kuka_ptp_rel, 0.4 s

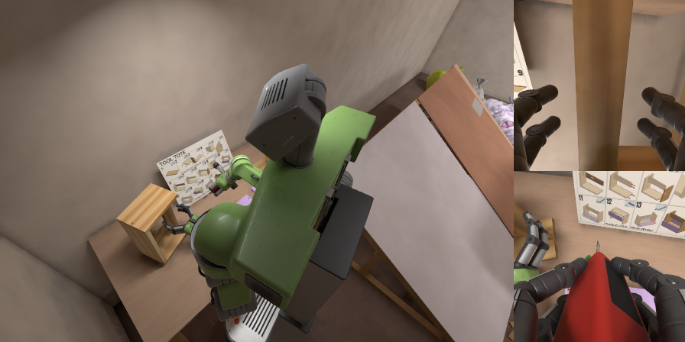R joints -7 -56 65 106 30 -99 130, 429 -160 255, 53 5 -84, -3 -100 -8, 21, tips 19 -18 145, 18 19 146, -18 16 145, -18 -16 145. L joints -42 -13 24 57 -91 -62 44, 552 31 159, 99 13 0, -13 99 0, 85, tips 19 51 147, 18 -50 147, -18 -50 147, -18 50 147. Torso joints 842. Base. Camera -77 367 1158, 33 -59 -74, -85 -52 3

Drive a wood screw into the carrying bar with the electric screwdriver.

R: GRIP(6.0)
L: PTP_REL {A1 3.06, A2 3.35, A3 -1.13, A4 -2.39, A5 -2.98, A6 3.18, A7 0.41}
L: GRIP(84.7)
